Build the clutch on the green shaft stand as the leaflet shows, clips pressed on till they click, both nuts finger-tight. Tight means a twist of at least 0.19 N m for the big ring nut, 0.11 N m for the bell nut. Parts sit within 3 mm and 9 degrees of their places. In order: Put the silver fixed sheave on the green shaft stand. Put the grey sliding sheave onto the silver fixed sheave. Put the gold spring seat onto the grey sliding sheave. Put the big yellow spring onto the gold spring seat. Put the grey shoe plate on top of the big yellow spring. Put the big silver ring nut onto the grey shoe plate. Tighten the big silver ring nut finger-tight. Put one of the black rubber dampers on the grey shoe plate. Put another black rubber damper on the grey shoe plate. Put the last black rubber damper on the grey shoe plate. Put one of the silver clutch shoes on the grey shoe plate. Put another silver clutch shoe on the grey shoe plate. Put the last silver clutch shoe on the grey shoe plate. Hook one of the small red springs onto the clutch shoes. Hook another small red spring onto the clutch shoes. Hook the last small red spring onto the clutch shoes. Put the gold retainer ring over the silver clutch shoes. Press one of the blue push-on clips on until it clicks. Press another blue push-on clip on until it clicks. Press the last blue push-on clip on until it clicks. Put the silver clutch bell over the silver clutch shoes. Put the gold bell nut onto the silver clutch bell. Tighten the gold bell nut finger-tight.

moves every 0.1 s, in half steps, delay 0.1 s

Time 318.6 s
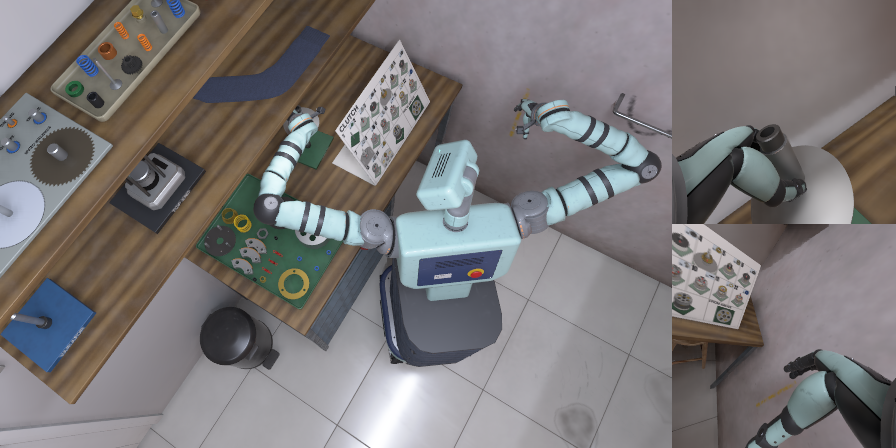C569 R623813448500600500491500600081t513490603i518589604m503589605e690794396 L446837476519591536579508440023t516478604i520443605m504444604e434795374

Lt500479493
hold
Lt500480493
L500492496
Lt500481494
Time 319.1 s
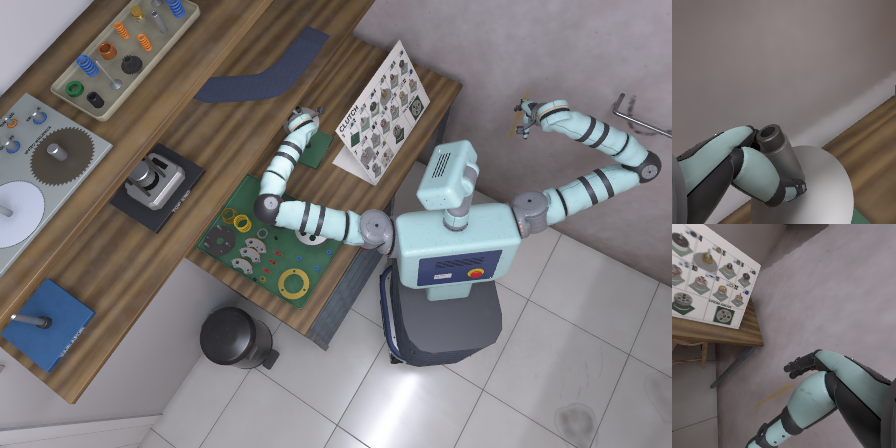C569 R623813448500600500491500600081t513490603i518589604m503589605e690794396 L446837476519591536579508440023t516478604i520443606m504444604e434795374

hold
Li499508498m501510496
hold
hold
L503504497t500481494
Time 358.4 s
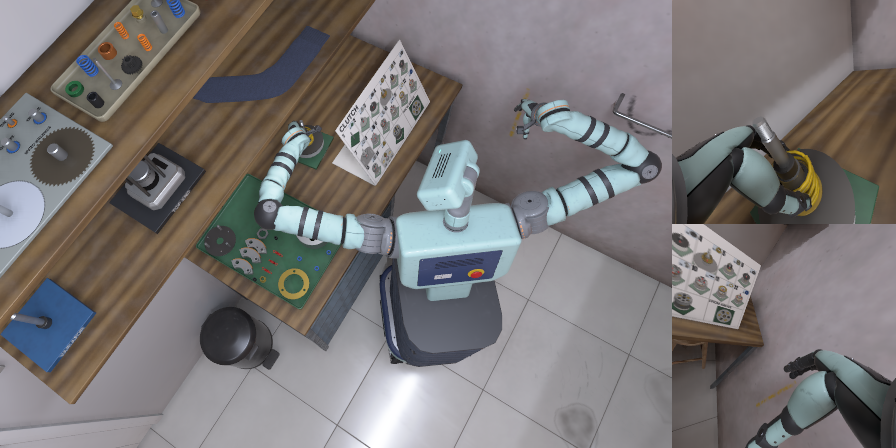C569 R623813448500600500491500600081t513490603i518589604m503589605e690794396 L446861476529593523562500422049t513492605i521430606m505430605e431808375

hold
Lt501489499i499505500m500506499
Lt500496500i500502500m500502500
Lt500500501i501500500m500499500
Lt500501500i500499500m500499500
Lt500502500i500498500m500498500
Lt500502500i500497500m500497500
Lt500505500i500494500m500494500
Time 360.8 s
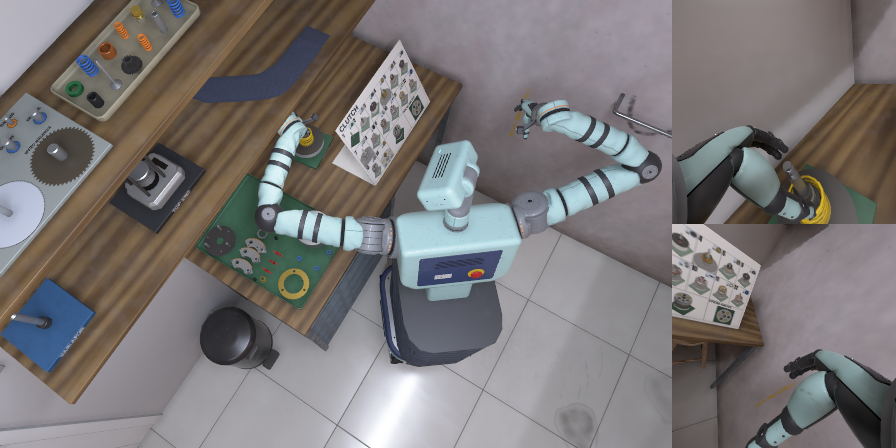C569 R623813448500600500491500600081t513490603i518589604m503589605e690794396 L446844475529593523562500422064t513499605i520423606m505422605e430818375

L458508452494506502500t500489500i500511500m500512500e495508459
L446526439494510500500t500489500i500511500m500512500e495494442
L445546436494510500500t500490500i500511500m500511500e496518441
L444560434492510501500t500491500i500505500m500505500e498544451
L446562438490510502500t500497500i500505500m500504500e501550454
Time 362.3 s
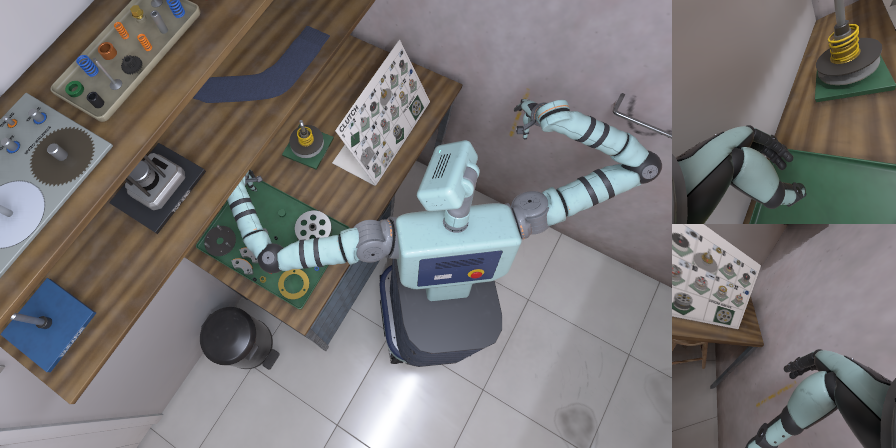C569 R623813448500600500491500600081t513490603i518589604m503589605e690794396 L397866424519596482525478406028t513481605i520440606m505441605e430830348

L433500423482522509500
L432500424480524508500
L431500422480524508500
L433502423482522509500
L445510436484518508500
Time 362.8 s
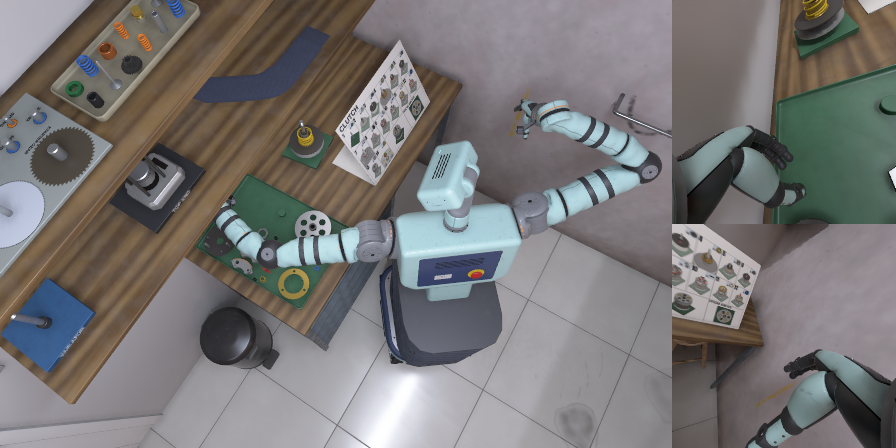C569 R623813448500600500491500600081t513490603i518589604m503589605e690794396 L377868402507593464506464407028t513481605i520440606m505441605e429827352

L460516453488514507500
L479512474491510506500
hold
L502494499499500503500
L502494499
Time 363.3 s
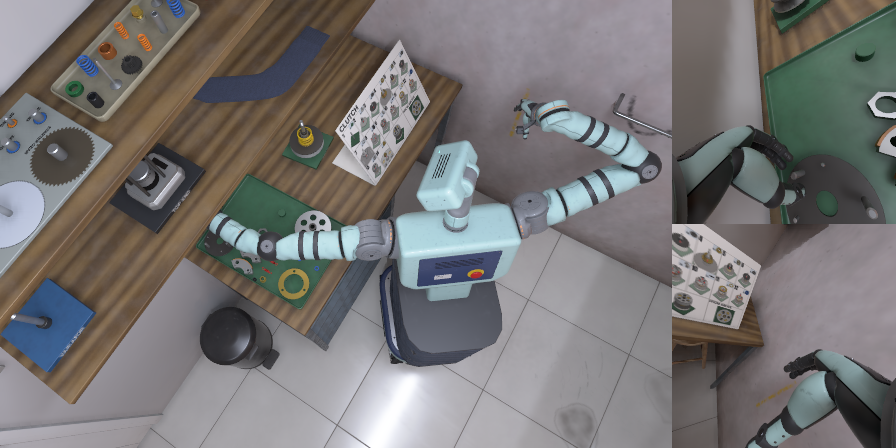C569 R623813448500600500491500600081t513490603i518589604m503589605e690794396 L369871394500590457499457410028t513481605i520440606m505441605e429827356

L502496499
L502508499
L502522499503500501500
L504526499
L504524499
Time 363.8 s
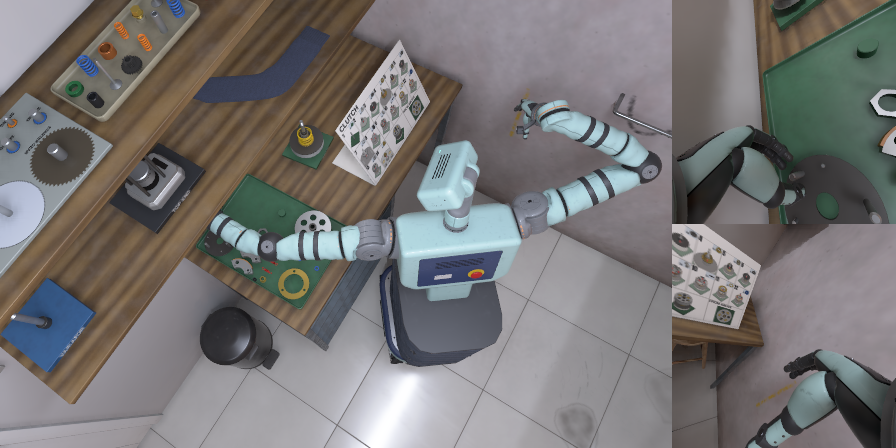C569 R623813448500600500491500600081t513490603i518589604m503589605e690794396 L369875394499591458500458409028t513481605i520440606m505441605e429829356

L503522497
L502520499
L502512499
hold
hold
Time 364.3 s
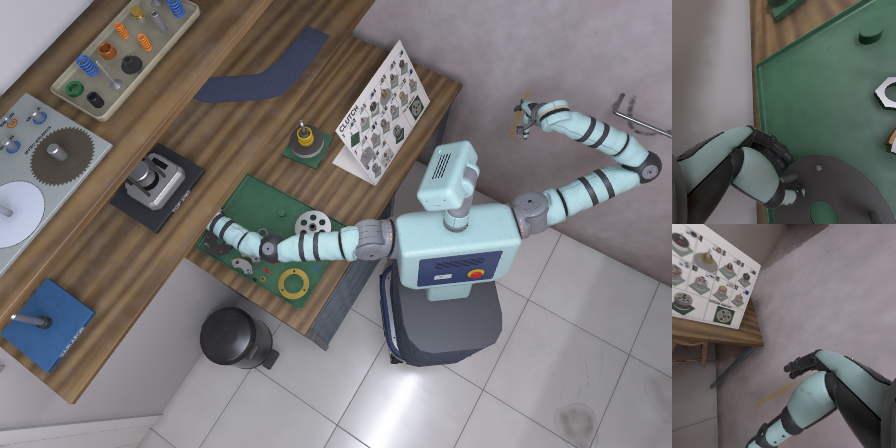C569 R623813448500600500491500600081t513490603i518589604m503589605e690794396 L369880394499591458500458409028t513481605i520440606m505441605e429832356

Li500503500m500503500
Li500506500m500505500
Lt500499500i500504500m500503500
Lt500495499i500501499m500501499
Lt500490498i500501499m500501499
Lt500490498i500502499m500502499
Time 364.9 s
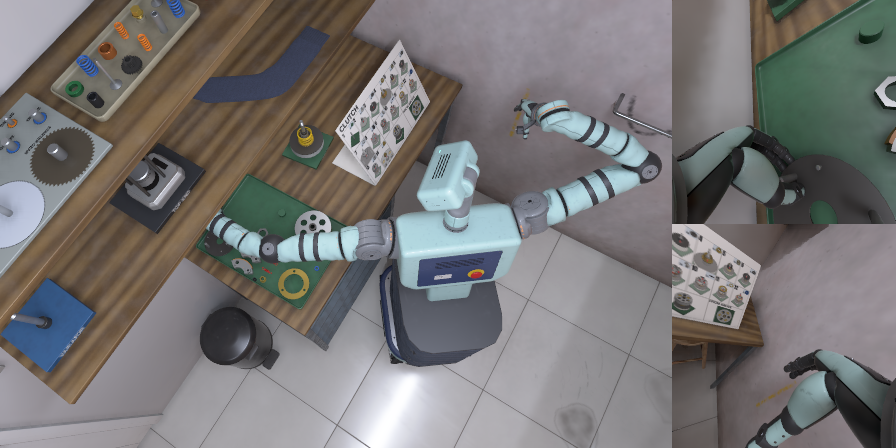C569 R623813448500600500491500600081t513490603i518589604m503589605e690794396 L369880394499591458500458409021t513478604i520445605m505444605e430832356

Lt500491498i500503499m500503499
Lt500494499i499504499m500504499
L504496499i499505499
Lm500504499
Li500505499m500505498
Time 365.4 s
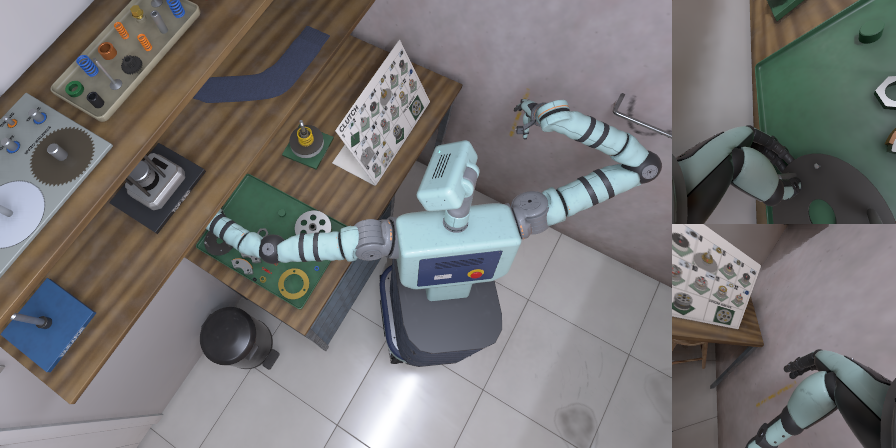C569 R623813448500600500491500600081t513490603i518589604m503589605e690794396 L369881394499591458500458409017t513474604i519445605m505445605e430832356

Lt501495499
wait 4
L503494497
hold
hold
hold
L508474503
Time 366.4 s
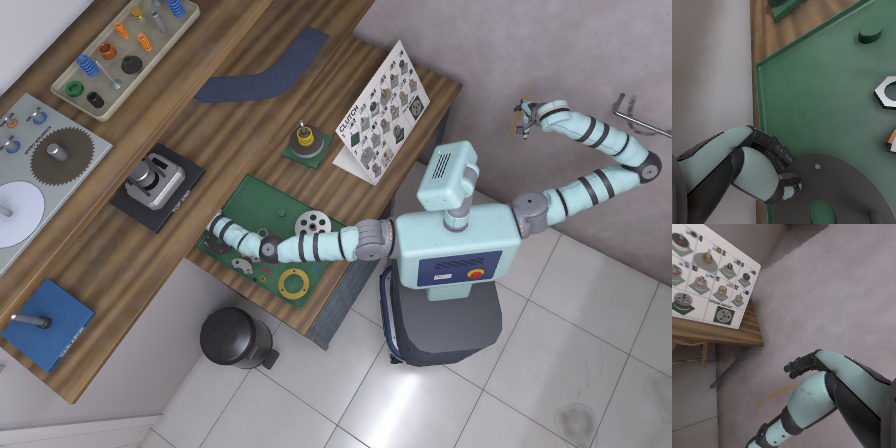C569 R623813448500600500491500600081t513490603i518589604m503589605e690794396 L369881394499591458500458409016t513474604i520445605m505446604e430832355

L514452509500502500500
L531448529500506500500
L547454550498508501500
L561456564498510501500
L569456572499512498500
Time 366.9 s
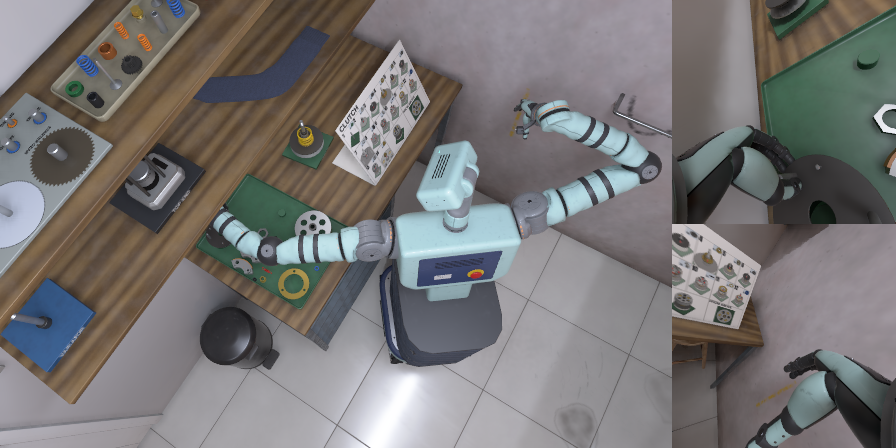C569 R623813448500600500491500600081t513490603i518589604m503589605e690794396 L375872400497591458497458409016t513475604i520446605m505446604e429828353

L570454576501512497500
L570454576501512497500
L570454576500512500500
L570454576500512500500
L570456576501512497500e499474546
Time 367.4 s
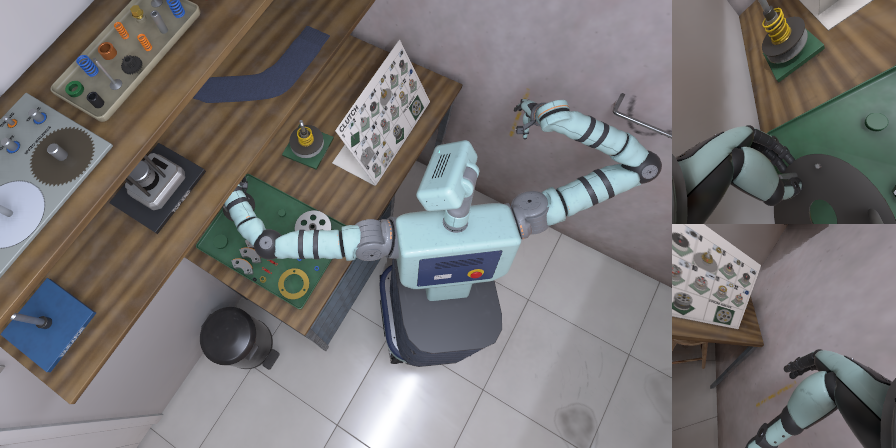C569 R623813448500600500491500600081t513490603i518589604m503589605e690794396 L395860423492590458485457411016t513475604i520446605m505446604e429820360

L570454576501512497500e500480554
L570454576500512500500
L570452576502512499500
L570454576502512499500
L570454576502512499500
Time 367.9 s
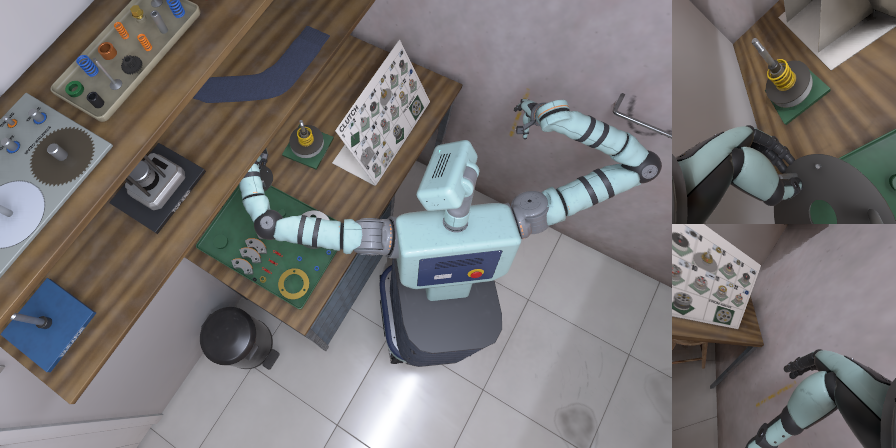C569 R623813448500600500491500600081t513490603i518589604m503589605e690794396 L414849443488591459475458413016t513475604i520446605m505446604e430817376

L570454576500512500500
L570454576500512500500
L570454576501512502500m500503500
L570454576501512502500
L570454574502512499500
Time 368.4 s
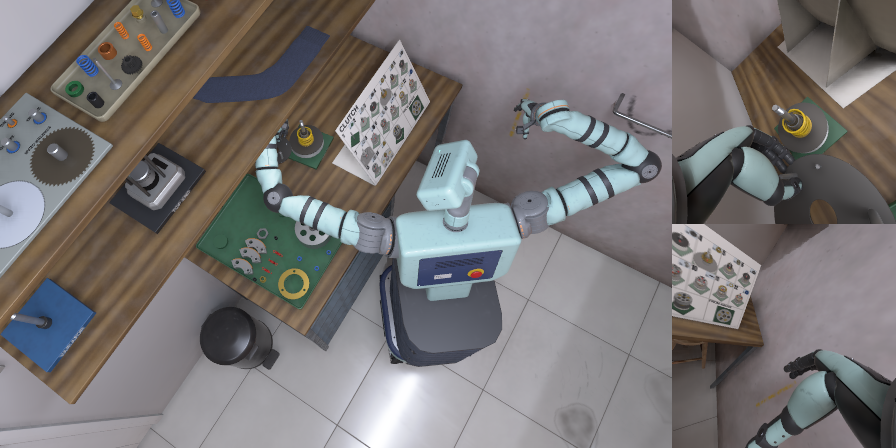C569 R623813448500600500491500600081t513490603i518589604m503589605e690794396 L431839463484590461466457416016t513475604i520446605m505446604e436817394

L569456572502512499500
L566458569501512502500t500494499i499505499m500505498
L561468564501510502500t500495499i500502500
L547488548500508500500t499505502i501497502m500498501
L529506530502506499500
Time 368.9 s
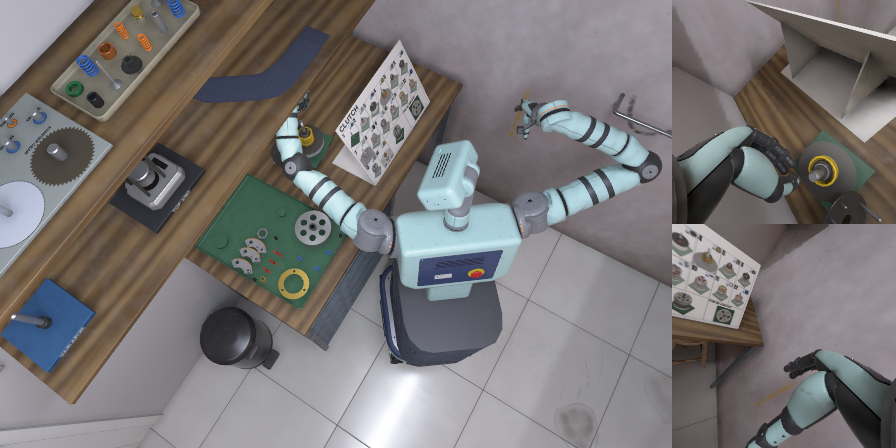C569 R623813448500600500491500600081t513490603i518589604m503589605e690794396 L451829484479590463457457421006t514468603i519450604m505450604e454810419

L513508512i500497501
hold
Lt500501500m500499500
hold
hold
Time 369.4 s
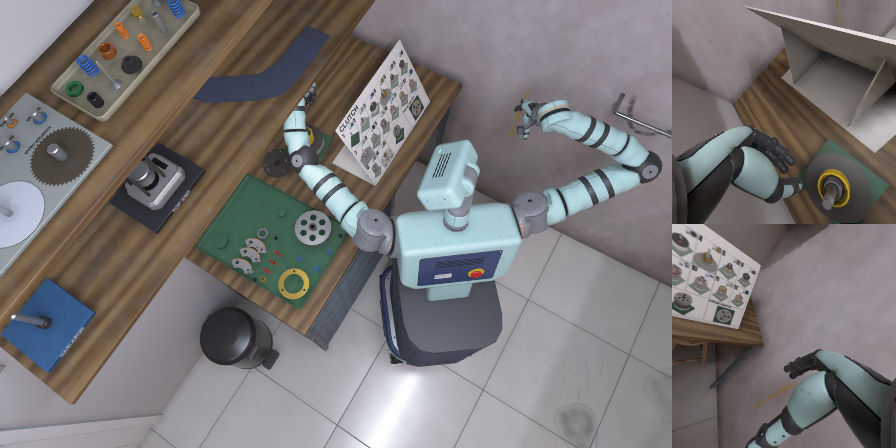C569 R623813448500600500491500600081t513490603i518589604m503589605e690794396 L453830487479591464455458421016t513475605i520447606m505446605e455811420

hold
L499498496
L499498496
hold
L501498497
hold
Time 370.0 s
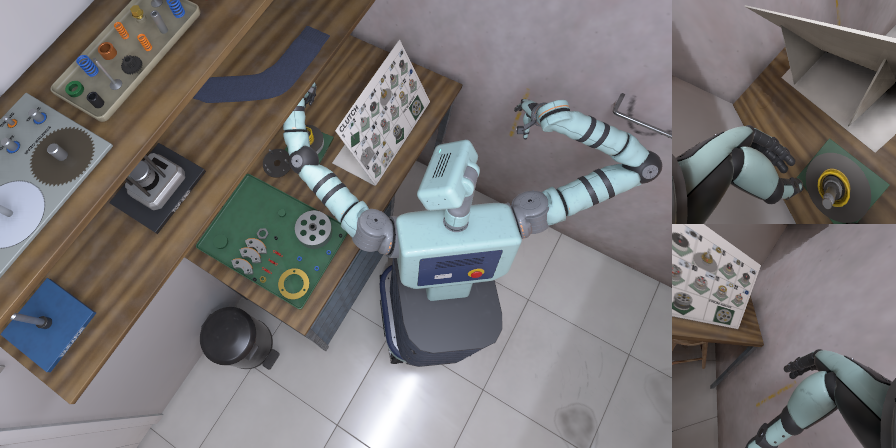C569 R623813448500600500491500600081t513490603i518589604m503589605e690794396 L453830487479591464455458421016t513475605i520447606m505446605e455811420

hold
L492498484503512501500t500505500i500495500m500495500
L483502468504526500500t500506500i500494500m500494500
L473506453506540500500e466528468
L462506442507550502500e462530457
L457508435509558501500e459528450
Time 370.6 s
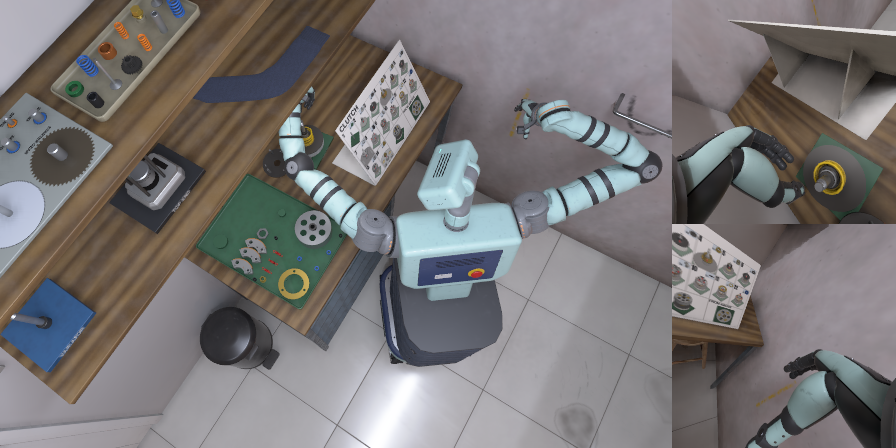C569 R623813448500600500491500600081t513490603i518589604m503589605e690794396 L448832480471592473438461432027t513480605i520441606m505441605e447816412

L456508431509560501500
L456508431509560501500e462512435
L454508432509562501500e466504434
L455510429507562502500e469500433
L457514433507558502500e474500439
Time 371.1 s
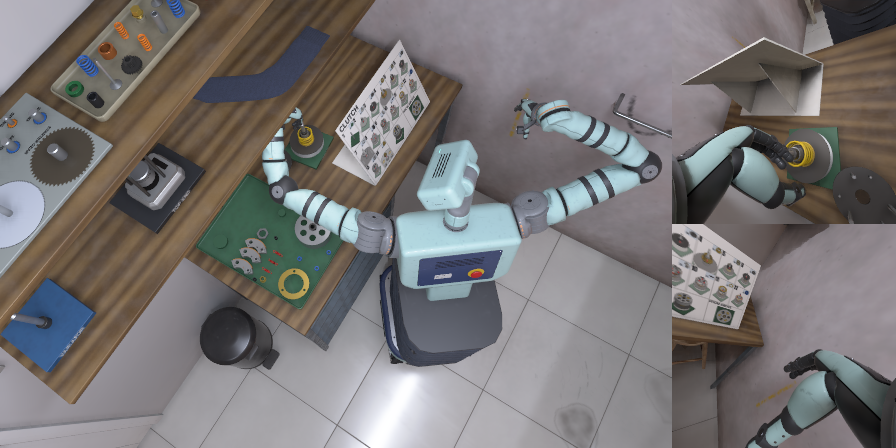C569 R623813448500600500491500600081t513490603i518589604m503589605e690794396 L435835463462593503411464473028t513481605i520441606m505440605e436819393

L464528445506548500500e482512447
L473548459504536500500e486520454
L484566476500520500500
L496574491
L502572499500502500500
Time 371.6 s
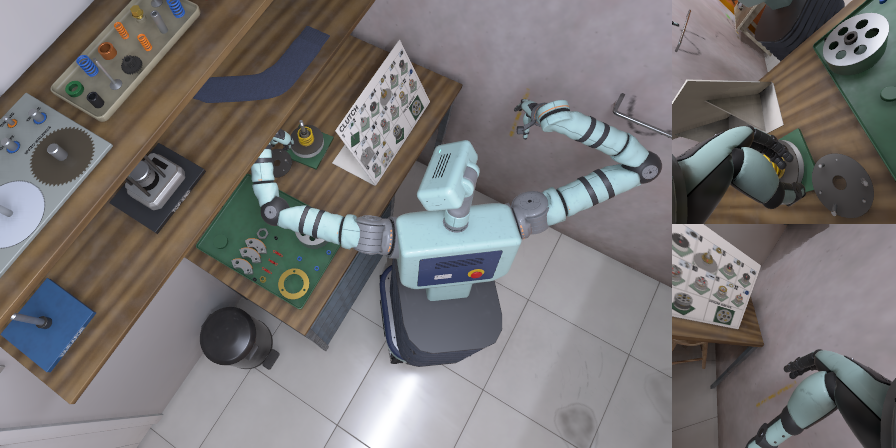C569 R623813448500600500491500600081t513490603i518589604m503589605e690794396 L427848453466592519406465502028t513481605i520441606m505440605e432826382

L503564501
L505558502
L506552504
L507546506
L504540505e513538510
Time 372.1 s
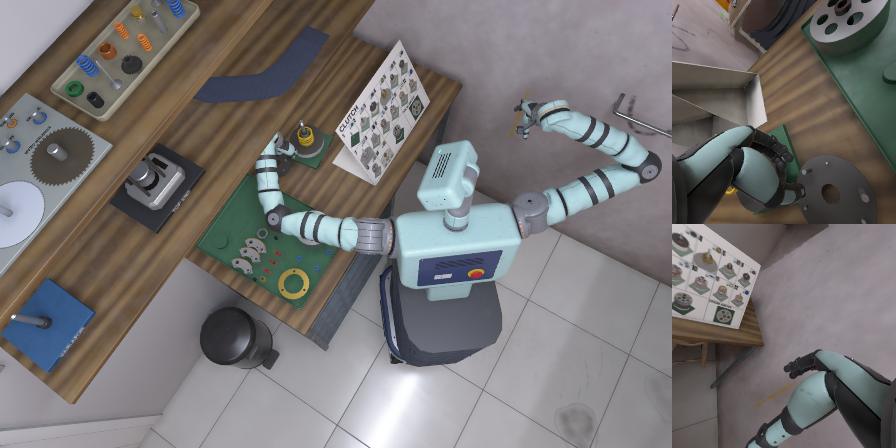C569 R623813448500600500491500600081t513490603i518589604m503589605e690794396 L428865455466592519406465503028t513481605i520441606m505440605e434838382

L503524503
hold
hold
hold
hold
L502506499501512502500
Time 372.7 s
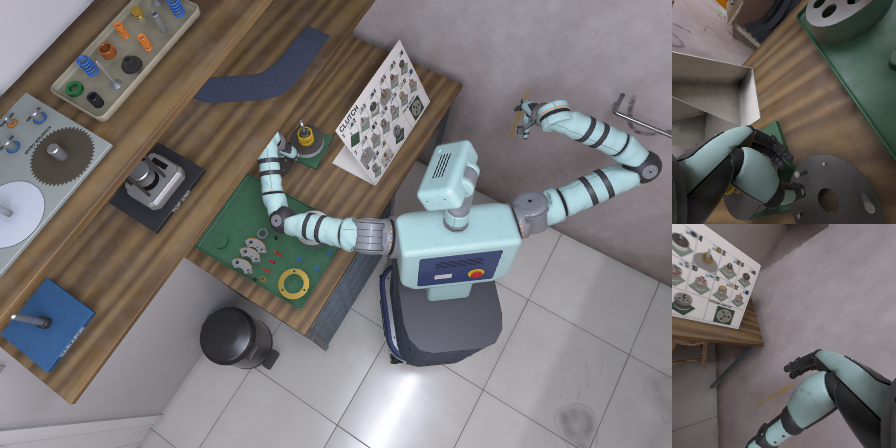C569 R623813448500600500491500600081t513490603i518589604m503589605e690794396 L428870456466592519407465502028t513481605i520441606m505440605e435841383

L502514499501522504500
L504516499500522504500
L504518499499518503500
L503520501501510502500
L503522501
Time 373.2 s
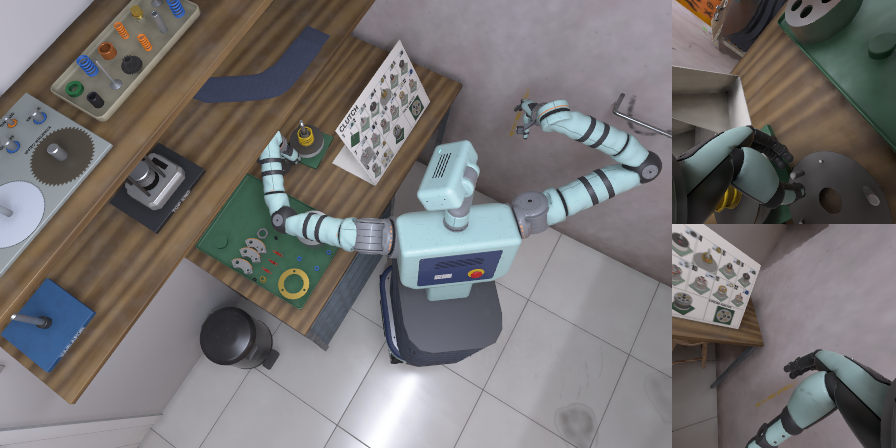C569 R623813448500600500491500600081t513490603i518589604m503589605e690794396 L429875456467591525409462518028t513481605i520441606m505440605e436845384

L503522501
L505520502
L503516503
L503512501
hold
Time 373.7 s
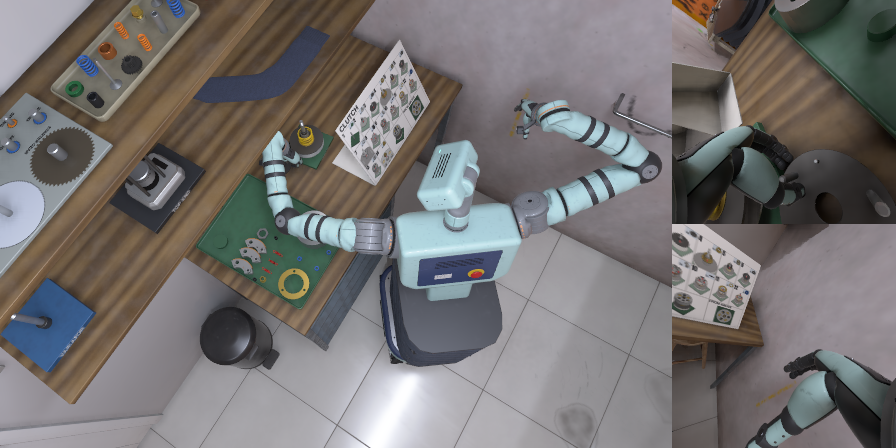C569 R623813448500600500491500600081t513490603i518589604m503589605e690794396 L429881457467591525409462518028t513481605i520441606m505440605e438848385

L501498497
Lt500496500i500504500m500503500
Lt500494500i500506500m500505500
hold
Lt500498500i500501500m500500499
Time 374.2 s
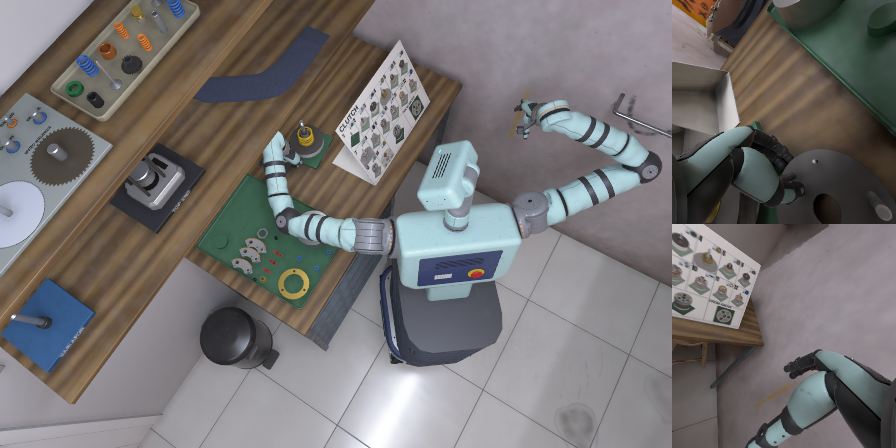C569 R623813448500600500491500600081t513490603i518589604m503589605e690794396 L429882457467591525409462518022t513478605i520444606m505444605e438849385

Lt501495498i500503498m500500499
Lt501491497i499505498m500502499
hold
Lt500494499i499506499m500503500
Lm500503499
Li499507498
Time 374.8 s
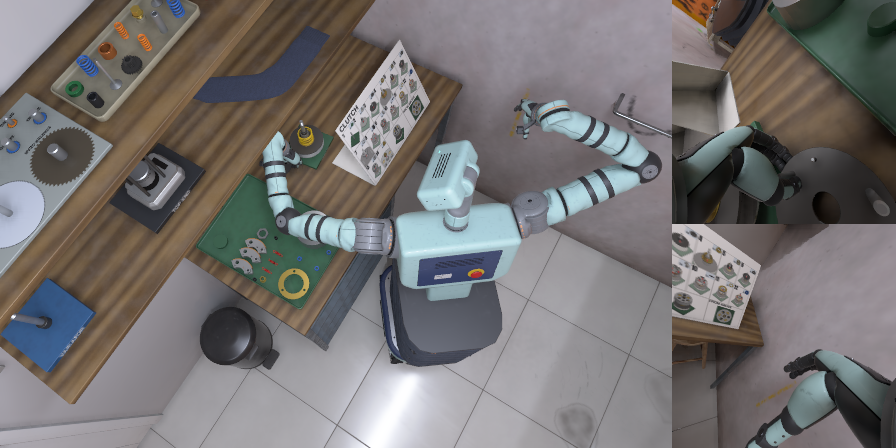C569 R623813448500600500491500600081t513490603i518589604m503589605e690794396 L429882457467591525409462518016t513473603i520444605m505445605e438849385

hold
hold
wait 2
L502494499
hold
hold
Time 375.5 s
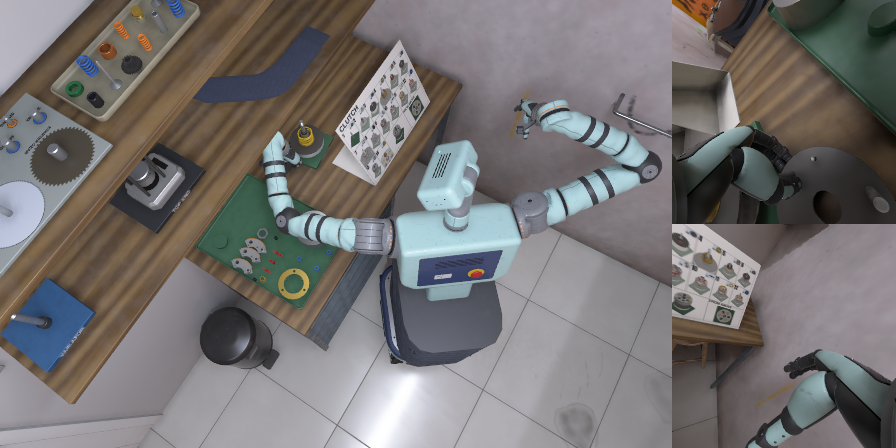C569 R623813448500600500491500600081t513490603i518589604m503589605e690794396 L429882457467591525409462518016t513473604i520444605m505445604e438849385

hold
L500486496
L500478496
L500476494499500503500
L500476494495500504500
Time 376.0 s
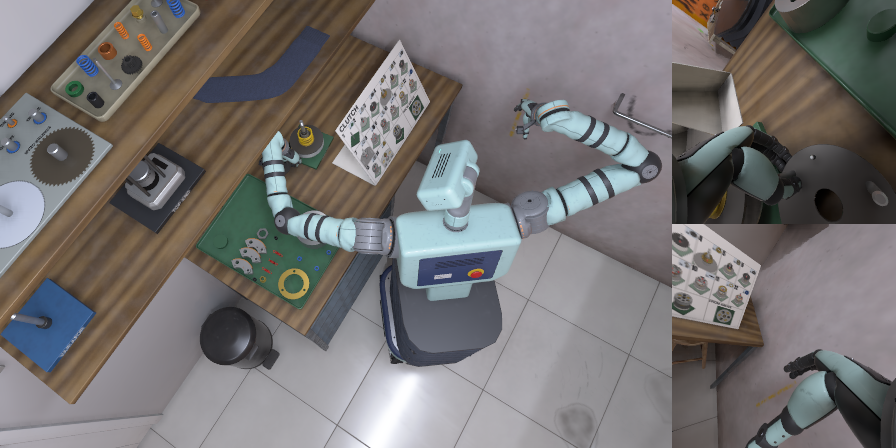C569 R623813448500600500491500600081t513490603i518589604m503589605e690794396 L429879457467591525409462518016t513473604i520444605m505445604e437847384

L500470494488502507500
L500466494485500510500
L497466493484500513500
L497470493485500510500t499496499m500503499
L500480494491500506500
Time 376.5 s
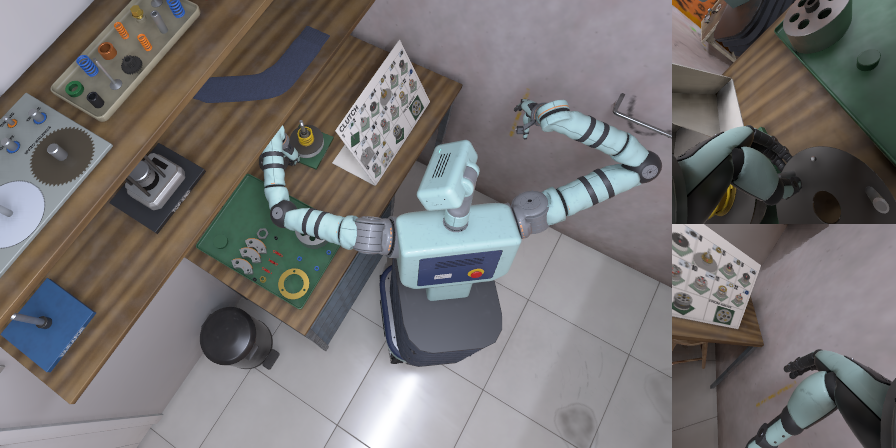C569 R623813448500600500491500600081t513490603i518589604m503589605e690794396 L428872455459590513413457524016t513473604i520444605m505445604e436837388

L500490496497500503500
hold
hold
hold
hold
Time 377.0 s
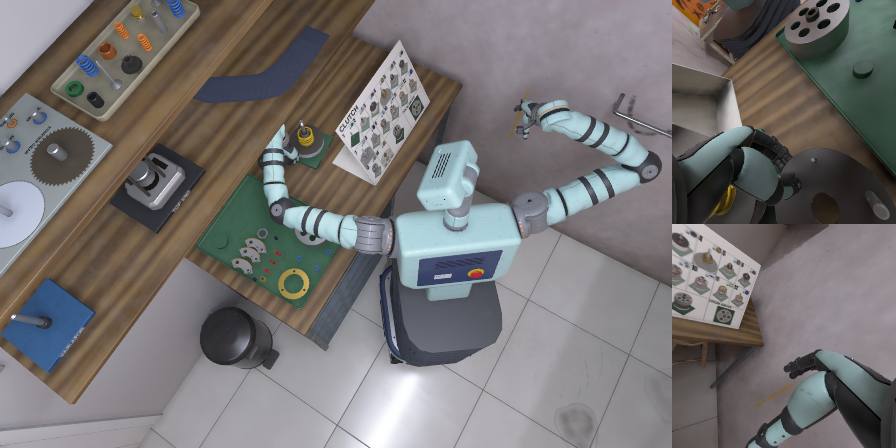C569 R623813448500600500491500600081t513490603i518589604m503589605e690794396 L427872455459590512413457524016t512473604i520444605m505445604e435836388

L504496499
hold
L504496499
hold
hold
L503472497
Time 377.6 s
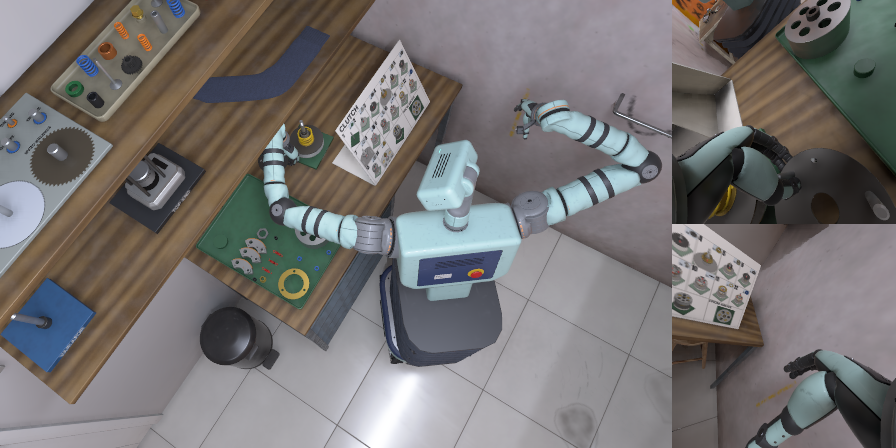C569 R623813448500600500491500600081t513490603i518589604m503589605e690794396 L428872455459590512413457524016t512473603i520444605m506445604e436837388

L503448497
L501436497t501496499m500504498
L501434497
L502434499
L501434497
